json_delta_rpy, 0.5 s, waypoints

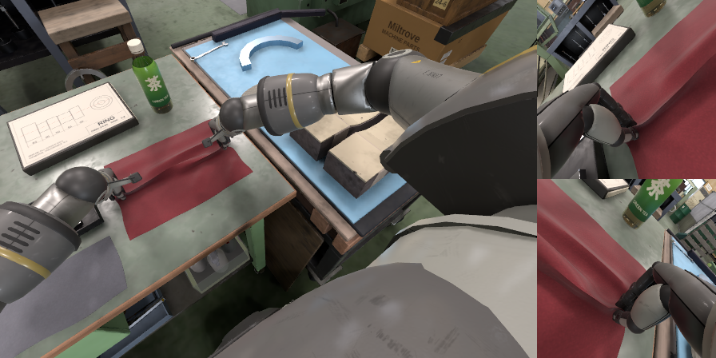R 657 -214 752, 1 1 -100, 100 -3 1, 1, tips 12 24 103, 17 36 103, 3 38 104, -10 39 103, -23 40 92. L 663 74 753, 1 0 -100, -100 2 -1, 0, tips 11 -29 105, 16 -39 104, 4 -40 105, -11 -38 102, -23 -40 92. Camera 188 -41 1307, 44 -32 -84, -59 -81 0

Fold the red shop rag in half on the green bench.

{"right": {"position": {"x": 7.2, "y": -0.3, "z": 28.0}, "rotation": {"roll": -0.2, "pitch": 0.0, "yaw": 0.0}, "grip": 0.00, "thumb": {"thumb_x": 1.9, "thumb_y": 17.2, "thumb_z": -4.9}, "index": {"index_x": -0.1, "index_y": -7.3, "index_z": -3.2}, "middle": {"middle_x": 0.9, "middle_y": -5.3, "middle_z": -1.8}, "ring": {"ring_x": 0.0, "ring_y": 0.1, "ring_z": 0.0}, "little": {"little_x": 0.4, "little_y": 0.7, "little_z": -0.2}}, "left": {"position": {"x": 5.6, "y": 0.9, "z": 30.0}, "rotation": {"roll": 0.2, "pitch": 0.1, "yaw": 0.1}, "thumb": {"thumb_x": 3.6, "thumb_y": -23.0, "thumb_z": -8.7}, "index": {"index_x": -0.1, "index_y": 10.5, "index_z": -4.7}, "middle": {"middle_x": 0.4, "middle_y": 5.2, "middle_z": -2.5}, "ring": {"ring_x": 0.0, "ring_y": -0.7, "ring_z": 0.0}, "little": {"little_x": 0.0, "little_y": 0.1, "little_z": 0.0}}}
